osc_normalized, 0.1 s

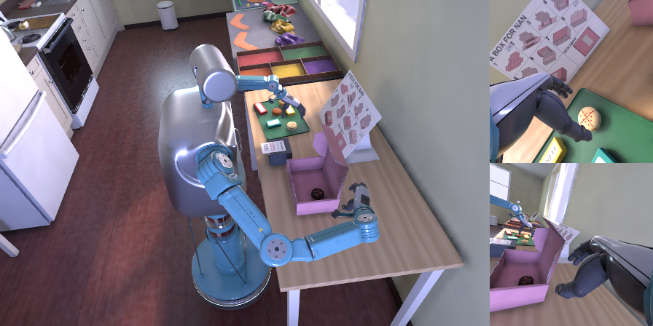R 507 -254 218, -12 61 -79, 61 67 42, 57, tips 15 11 124, 21 82 126, 4 83 125. L 457 443 85, 0 0 -100, -96 27 0, 86, tips 15 4 124, 21 -97 126, 4 -97 126. Base. Camera 133 -968 1166, 2 72 -70, 99 -11 -9

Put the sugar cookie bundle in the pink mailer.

[0.000, 0.000, 0.000, 0.000, 0.000, 0.000, -0.18, 0.000, 0.000, 0.000, 0.000, 0.000, 0.000, 0.000, 0.000, 0.000, 0.004, 0.000, -0.013, 0.000, 0.000, 0.000, -0.79, 0.000, 0.000, 0.000, 0.000, 0.000, 0.000, 0.000, 0.000, 0.000, 0.000, 0.000, 0.000]
